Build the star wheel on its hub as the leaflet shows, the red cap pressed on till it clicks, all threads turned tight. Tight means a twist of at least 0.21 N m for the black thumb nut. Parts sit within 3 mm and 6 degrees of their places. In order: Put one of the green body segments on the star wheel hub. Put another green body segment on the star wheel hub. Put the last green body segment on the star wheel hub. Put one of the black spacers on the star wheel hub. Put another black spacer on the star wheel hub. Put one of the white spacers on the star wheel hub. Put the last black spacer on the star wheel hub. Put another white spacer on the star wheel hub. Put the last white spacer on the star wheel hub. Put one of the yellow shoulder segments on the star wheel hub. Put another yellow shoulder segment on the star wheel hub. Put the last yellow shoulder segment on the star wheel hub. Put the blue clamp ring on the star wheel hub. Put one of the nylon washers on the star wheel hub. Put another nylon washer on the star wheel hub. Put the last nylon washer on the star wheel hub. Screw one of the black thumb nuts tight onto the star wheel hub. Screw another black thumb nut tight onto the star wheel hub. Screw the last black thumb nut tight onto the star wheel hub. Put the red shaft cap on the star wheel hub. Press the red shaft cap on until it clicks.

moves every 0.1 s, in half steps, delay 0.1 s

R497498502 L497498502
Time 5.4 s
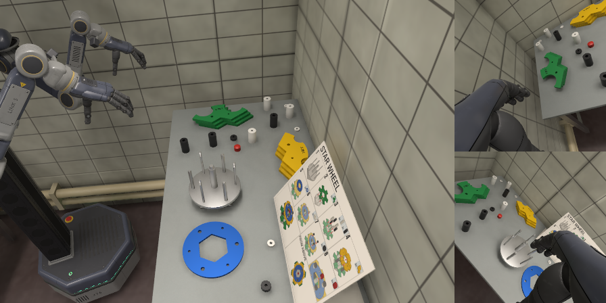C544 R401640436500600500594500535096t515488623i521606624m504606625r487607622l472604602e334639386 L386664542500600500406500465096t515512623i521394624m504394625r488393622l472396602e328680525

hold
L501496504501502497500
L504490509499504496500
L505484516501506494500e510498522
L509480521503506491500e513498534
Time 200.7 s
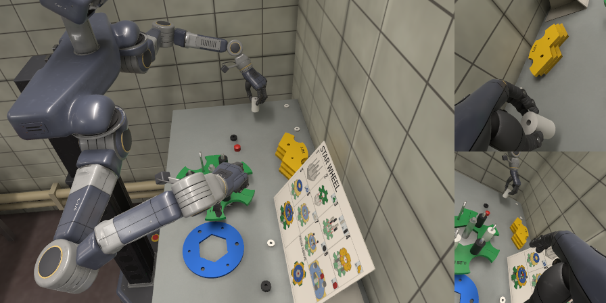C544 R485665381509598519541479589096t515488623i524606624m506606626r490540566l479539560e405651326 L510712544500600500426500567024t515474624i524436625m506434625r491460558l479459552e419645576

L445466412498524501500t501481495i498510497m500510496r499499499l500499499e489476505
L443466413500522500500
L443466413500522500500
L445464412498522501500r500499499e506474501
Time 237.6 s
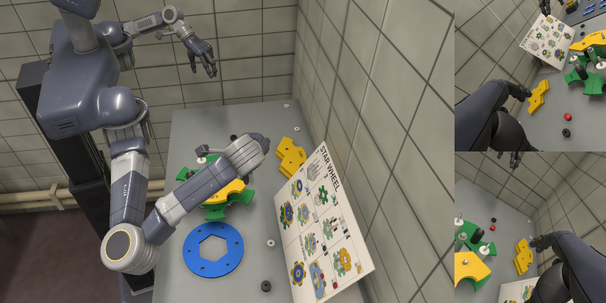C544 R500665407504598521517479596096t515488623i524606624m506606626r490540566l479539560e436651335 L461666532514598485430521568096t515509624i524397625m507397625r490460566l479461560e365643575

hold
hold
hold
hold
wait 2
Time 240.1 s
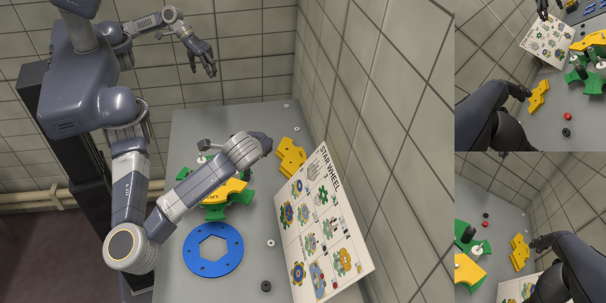C544 R503669413505598518530481593096t515490623i524604625m506604625r490540566l479539560e437651335 L460666532514598485430521568096t515509624i524397625m507397625r490460566l479461560e364643575

R543550572496534501500e553480508
R545554576496534501500e571480518
R546554577496534501500
R544552578496536501500
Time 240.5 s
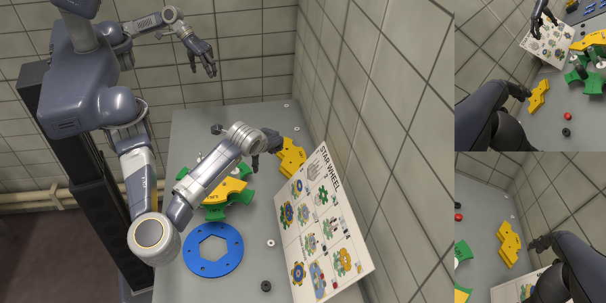C544 R513681429507599512554486583096t515491624i524603625m506603625r490540566l479539560e449647337 L460666532514598485430521568096t515509624i524397625m507397625r490460566l479461560e364643575

R546552577497536502500
R546554577497534502500
R546556577497536502500
R546554577497536502500
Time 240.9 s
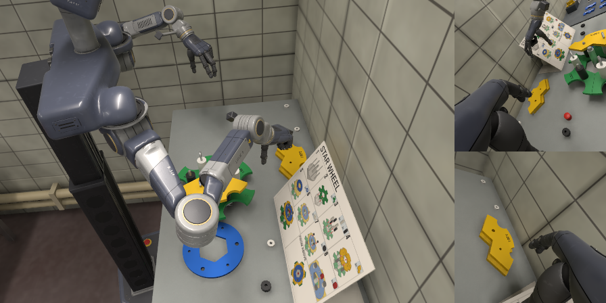C544 R523693446507599507573490567096t515491624i524603625m506603625r490540566l479539560e469648348 L460666532514598485430521568096t515509624i524397625m507397625r490460566l479461560e364643575

R547554575497536502500
R547554575495536503500
R548554576496536505500e554526608
R548556576498534504500e545520612
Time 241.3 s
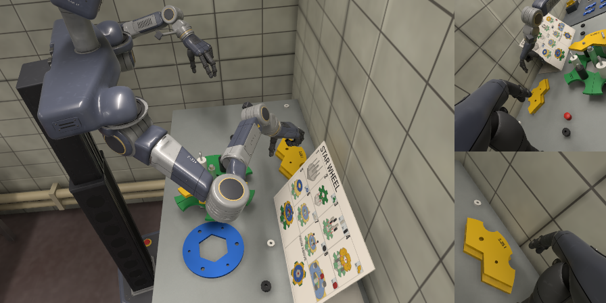C544 R533704463505600503589494546096t515491624i524603625m506603625r490540566l479539560e485657369 L460666532514598485430521568096t515509624i524397625m507397625r490460566l479461560e364643575

R547556575498534504500e534520614
R546554570498536504500e525516618
R541554562498536504500e514512613
R532552548498534504500
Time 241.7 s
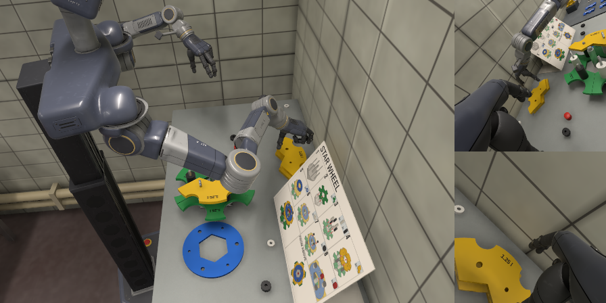C544 R544716479502600501598498522096t515491624i524603625m506603625r490540566l479539560e492660394 L460666532514598485430521568096t515509624i524397625m507397625r490460566l479461560e364643575

R518548527499526503500
R505540508500516500500
R501522497
R499506496
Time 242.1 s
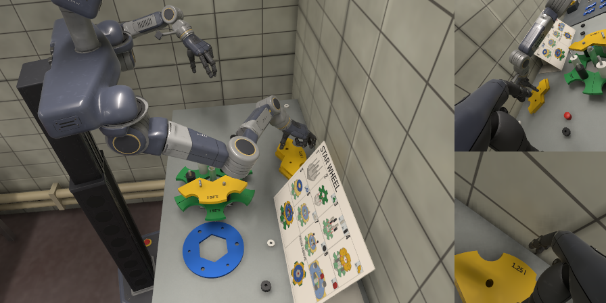C544 R547726485500600500600500506096t515491624i524603625m506603625r490540566l479539560e492663409 L460666533514598485430521568096t515509624i524397625m507397625r490460566l479461560e364643575

hold
hold
R496520498
R495538496
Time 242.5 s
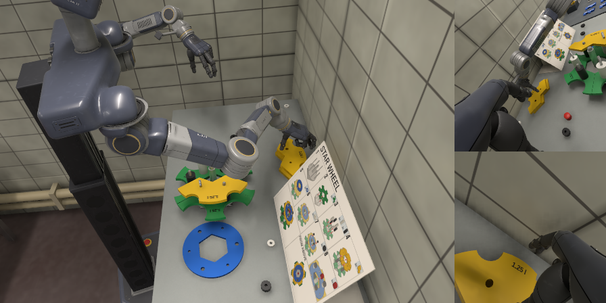C544 R547727485500600500600500505096t515491624i524603625m506603625r490540566l479539560e492664409 L460666532515598485430521568096t515509624i524397625m507397625r490460566l479461560e364643575

R497542495
R498534497501500502500
R498528497e497504509
R499518498
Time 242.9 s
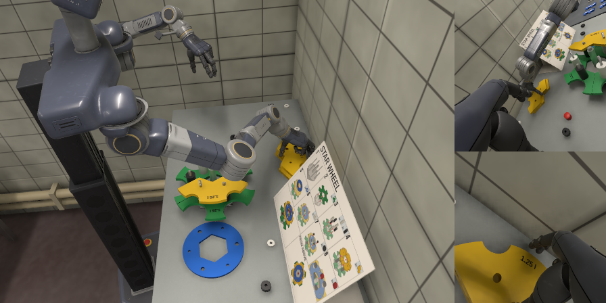C544 R547736484499600500600501505096t515491624i524603625m506603625r490540566l479539560e490667411 L460666532514598485430521568096t515509624i524397625m507397625r490460566l479461560e364643575

R499510498
hold
hold
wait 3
R499498496
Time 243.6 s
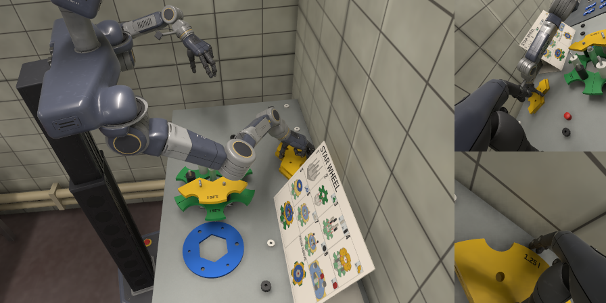C544 R547738484499600500600501505096t515491624i524603625m506603625r490540566l479539560e490668412 L460666532515598485430521568096t515509624i524397625m507397625r490460566l479461560e364643575

hold
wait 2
Rt500508501i500494501m500494501
hold
Rt500507500i500495500m500494500
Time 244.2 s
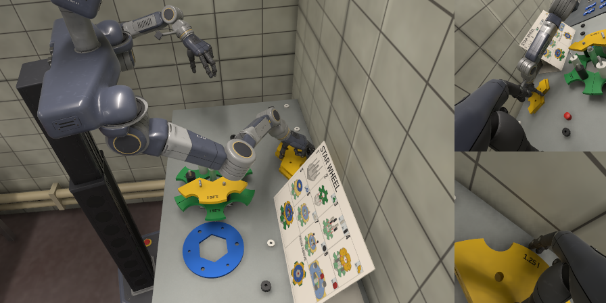C544 R547738484499600500600501505095t515492624i524602626m506602625r490540566l479539560e490668411 L460666532515598485430521568096t515509624i524397625m507397625r490460566l479461560e364643575

Rt500505500i500497499m500496500
Rt499499500i500497499m500495500
Ri500501500m500495500
Rt500510501i500497501m500497500
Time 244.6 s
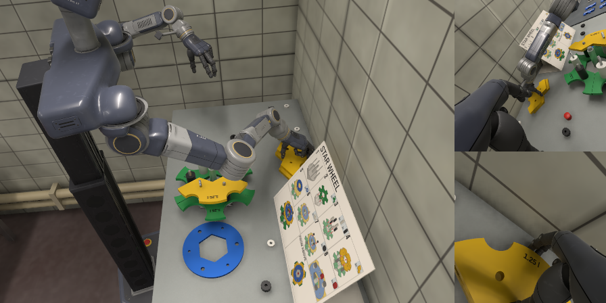C544 R547738484499600500600501505083t515498624i524596625m506596625r490540566l479539560e490668411 L460666532515598485430521568096t515509624i524397625m507397625r490460566l479461560e364643575

Rt501529499i499488501m500491499r500501498l500500498
Rt503544495i499480501m500483499r500500497
Rt503545493i498478500m500479498l501500497
R498496497i498476500m500477497r500500497
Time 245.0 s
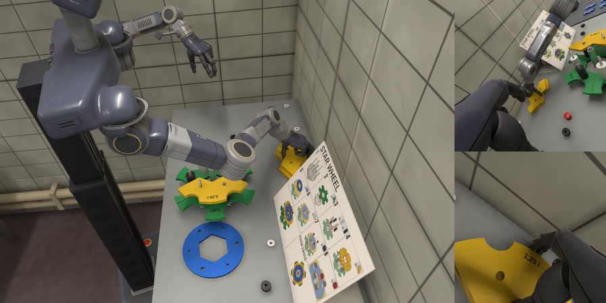C544 R547738484499600500600501505078t515502625i524595626m506595625r490541564l479539558e490668411 L460666532515598485430521568096t515509624i524397625m507397625r490460566l479461560e364643575

R498492497r500500497l501501497
R499482498
R499470498r499500497l500500498
R498456497500490500500l500500498
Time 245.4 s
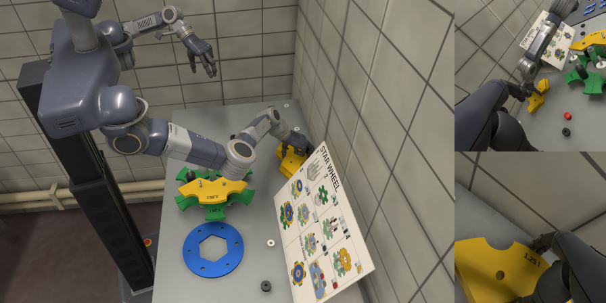C544 R547736484499600500600501505077t516503625i524595626m506595625r491540561l479540555e490667411 L460666532514598485430521568096t515509624i524397625m507397625r490460566l479461560e364643575

R498440497500476500500r500501497l500500498
R498434497500466500500e514474462
R495434496500462500500r500501498l500501498e514468460
R489434495500462500500e511468459
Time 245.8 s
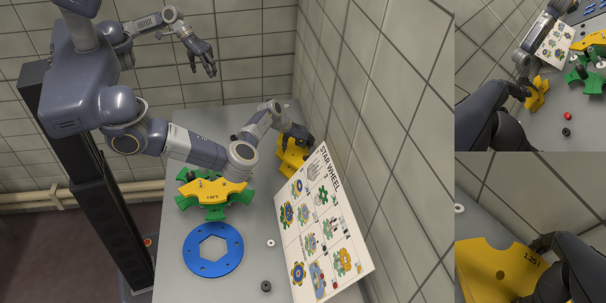C544 R547725484500600500598500521077t516503625i524595626m506595625r490541558l479540553e492663405 L460666532515598485430521568096t515509624i524397625m507397625r490460566l479461560e364643575

R483434492500462500500e507472460
R477436491500462500500r499501499l500501499e504476459
R472440490500464500500e502476460
R463446488501464502500e501476461
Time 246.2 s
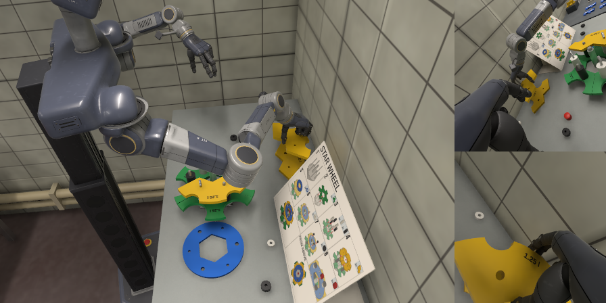C544 R544711483500600500588500548077t516503625i524595626m506595625r490541556l478541551e494657395 L460666532514598485430521568096t515509624i524397625m507397625r490460566l479461560e364643575

R458450487501462502500
R451456484500462500500
R447462482500462500500
R445470481501464502500
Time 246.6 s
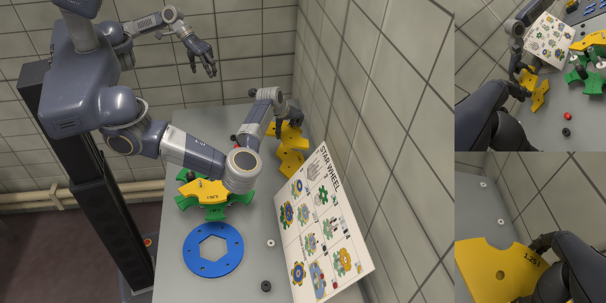C544 R535700480500600500571500571077t516503625i524595626m506595625r490542556l478542551e493653386 L460666532514598485430521568096t515509624i524397625m507397625r490460566l479461560e364643575

R442478481501464502500
R437484481500462500500e488496467
R436488480500462500500e487496470
R436490480498464501500e486502471
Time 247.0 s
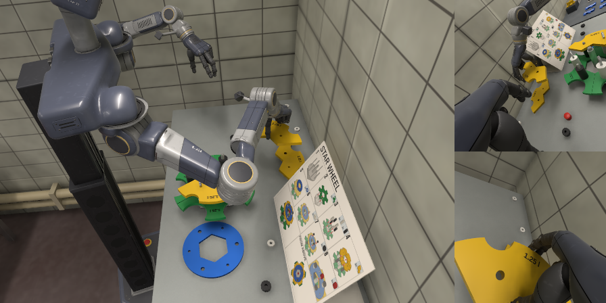C544 R522696477500600500548500588077t516503625i524595626m506595625r490542556l478542551e490652378 L460666532514598485430521568096t515509624i524397625m507397625r490460566l479461560e364643575

R436494480499464503500e486506476
R436496480501462502500e485508477
R436498480500462500500e486508478
R436496480500464500500e487506480
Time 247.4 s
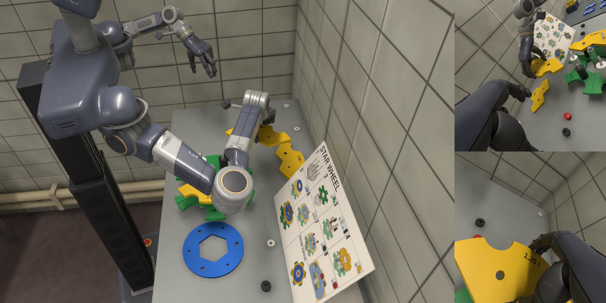C544 R509694472500600500521500598077t516503625i524595626m506595625r490542556l478542551e487653371 L460666532514598485430521568096t515509624i524397625m507397625r490460566l479461560e364643575

R436496480498464501500
R436494480498462501500
R436496480500462500500
R438496479500464500500
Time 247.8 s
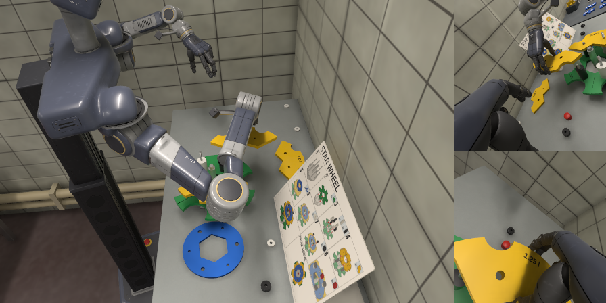C544 R495694468500600500493500600077t516503625i524595626m506595625r490542556l478542551e484655368 L460666532514598485430521568096t515509624i524397625m507397625r490460566l479461560e364643575

R436496480501464502500e494500494
R436496480501462502500
R436496480498462501500
R437494481498462501500
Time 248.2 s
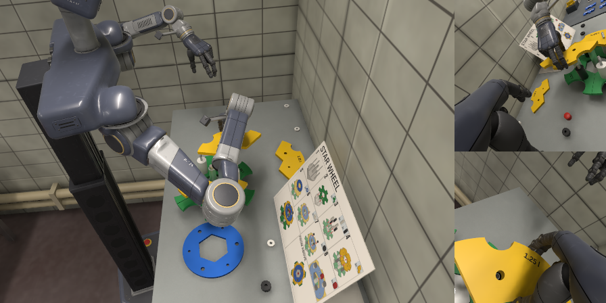C544 R481693464500600501465500594077t516503625i524595626m506595625r490542556l478542551e482656365 L460666532514598485430521568096t515509624i524397625m507397625r490460566l479461560e364643575

R437494481500464500500
R436496480500464500500e502498503
R436496480500462500500e506496506
R436496480500462500500t501542493r500501500e508498509
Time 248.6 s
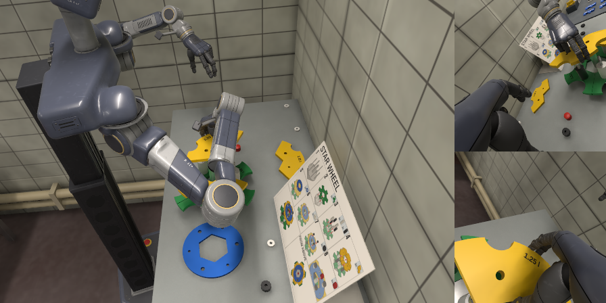C544 R468693460500600500440500580077t516503625i524595626m506595625r490542556l478542551e482657366 L460666532514598485430521568096t515509624i524397625m507397625r490460566l479461560e364643575

R436496480498464501500e510498512
R436500480498464501500
R437504481500462500500
R451514484500468500500
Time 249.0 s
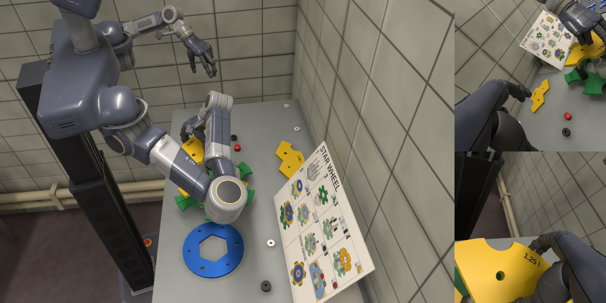C544 R454692456500600500420500560077t515503625i524595626m506595625r490543556l478542551e484657368 L460666532514598485430521568096t515509624i524397625m507397625r490460566l479461560e364643575

R472528490500480500500
R487528494501490502500
R496514498
R499502498500500500500
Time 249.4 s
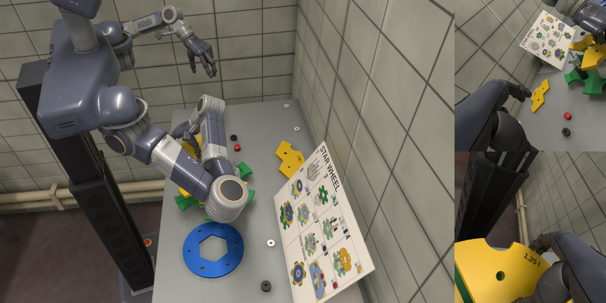C544 R447697454500600500411500545077t515503625i524595626m506595625r490543556l478542551e484660371 L460666532514598485430521568096t515509624i524397625m507397625r490460566l479461560e364643575

hold
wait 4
Rt503543493m500477498
hold
hold
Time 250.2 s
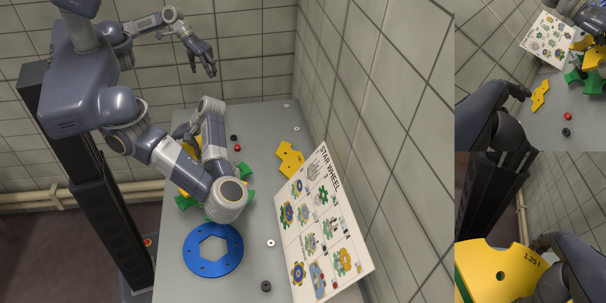C544 R447698454500600500411500545077t515503625i524595626m506595625r490543556l478542551e484660371 L460666532514598485430521568096t515509624i524397625m507397625r490460566l479461560e364643575

Rl502498505
hold
hold
Rl502498503
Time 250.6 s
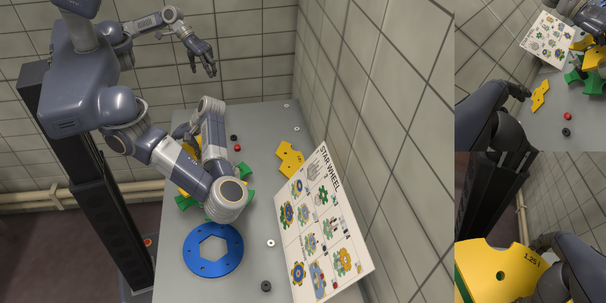C544 R447698454500600500411500545077t515503625i524595626m506595625r490543556l479540554e484660371 L460666532514598485430521568096t515509624i524397625m507397625r490460566l479461560e364643575

Rl502498503
Rl502498503
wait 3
R500506500499500498500
R502512499498502497500
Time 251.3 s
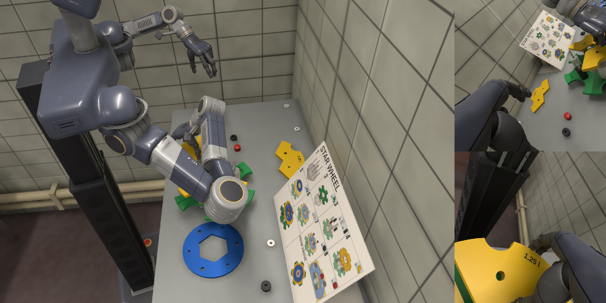C544 R447698454500600500411500545077t515503625i524595626m506595625r490543556l481537558e484660371 L460666532514598485430521568096t515509624i524397625m507397625r490460566l479461560e364643575

R502514499
R501514497
R498512497
R499510498e499500496
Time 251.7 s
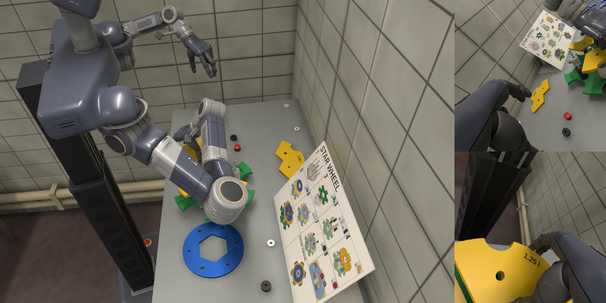C544 R448701454501600499411501546078t515503625i524595626m506595625r490543556l481537558e483661371 L460666532514598485430521568096t515509624i524397625m507397625r490460566l479461560e364643575

R499506498e501498497
Re500500500
hold
hold
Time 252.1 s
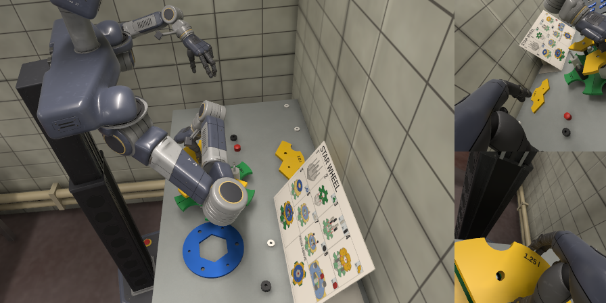C544 R448703454501600499411501546077t515503625i524595626m506595625r490543556l481537558e483661370 L460666532514598485430521568096t515509624i524397625m507397625r490460566l479461560e364643575

R497506499
R497512499
R496514498
R496516498
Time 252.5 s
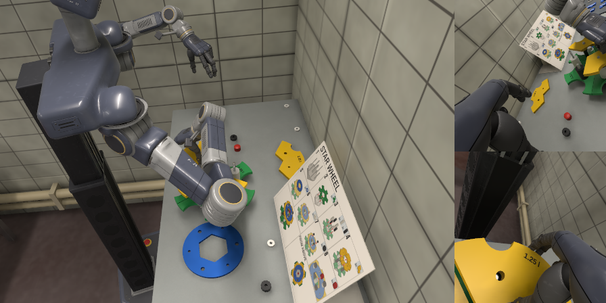C544 R448704454501600499411501546077t515503625i524595626m506595625r490543556l481537558e483662370 L460666532514598485430521568096t515509624i524397625m507397625r490460566l479461560e364643575

R497518499
R497522499
R497522499
R497514499
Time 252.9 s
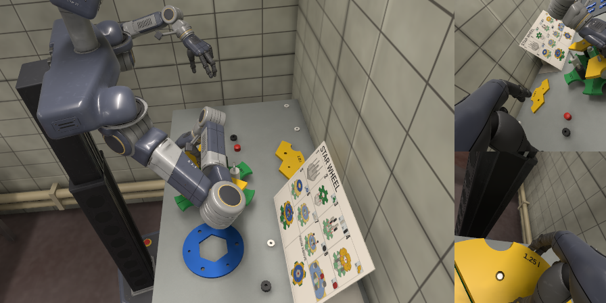C544 R447709454501600499411502546077t515502625i524595626m506595625r490543556l481537558e481664370 L460666532514598485430521568096t515509624i524397625m507397625r490460566l479461560e364643575

R497508499
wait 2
Rt501523499i499488501m500489500l500499501
R497498499t501500500i500500501m500499500l500501500
Rt500499500i500502500m500501500l500501500
Rt500498500i500503500m500503500l501500500
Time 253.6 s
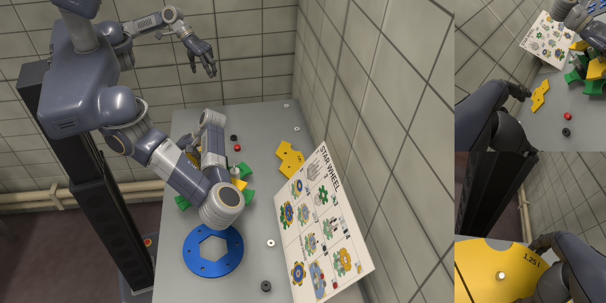C544 R447710454501600499411501546081t516500624i524596626m506595626r490543556l480537559e481665370 L460666532514598485430521568096t515509624i524397625m507397625r490460566l479461560e364643575

R497498499t500498500i500504500m500504500
R499492498t500493500i500505500m500508500r500499502l500501500
R499474498t500491499i500504499m500506500r500500504e509486499
R499454498500504500500r500499505e513478501
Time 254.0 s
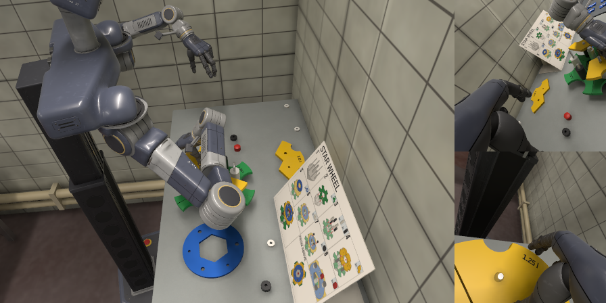C544 R447709454501600499411501546093t515494625i524602626m506602626r490542557l480537559e481665370 L460666532514598485430521568096t515509624i524397625m507397625r490460566l479461560e364643575

R501444502500518500500t500498500r500499503l500501501e507478493
R507442507500530500500r500497504e504480488
R519450514500536500500r500498504
R530460523500538500500l500501500
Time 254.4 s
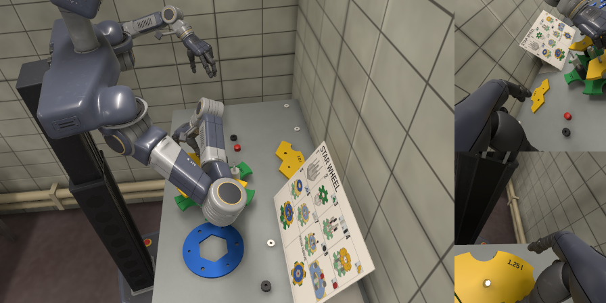C544 R449697455501600499420501560096t516490624i524598627m506604626r490540563l479538560e483660369 L460666532515598485430521568096t515509624i524397625m507397625r490460566l479461560e364643575

R539474530500538500500r500500502
R544488534500536500500r500500502
R546498537502536499500
R544506538502538499500e507496507
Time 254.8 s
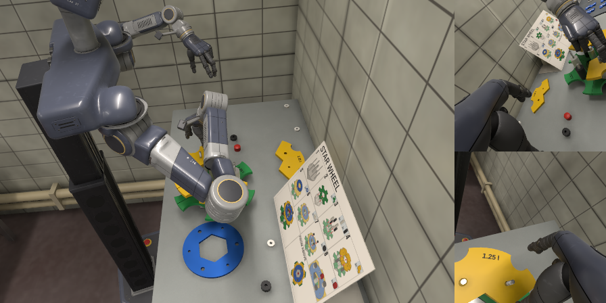C544 R458692463500600499440501580096t516490624i524598627m506604626r490540566l479539559e484658369 L460666532514598485430521568096t515509624i524397625m507397625r490460566l479461560e364643575

R543510536502538499500
R544514534500538500500
R544516534500536500500
R544518534502536499500
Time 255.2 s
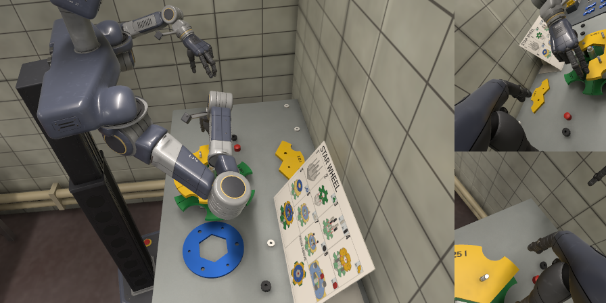C544 R468695471500600499465501594096t516490624i524598627m506604626r490540566l479539559e486658372 L460666532515598485430521568096t515509624i524397625m507397625r490460566l479461560e364643575

R545520532502538499500
R546520530502538499500e505506516
R546518527502538499500
R549518523502536499500
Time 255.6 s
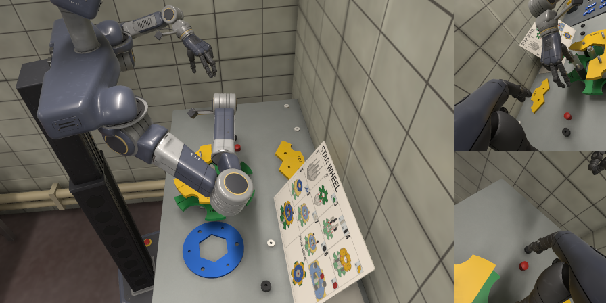C544 R478699478500600499493501600096t516490624i524598627m506604626r490540566l479539559e487660376 L460666532515598485430521568096t515509624i524397625m507397625r490460566l479461560e364643575

R550520522500536500500
R551520519499538498500
R551520516501538497500
R552520514502536499500e501510516
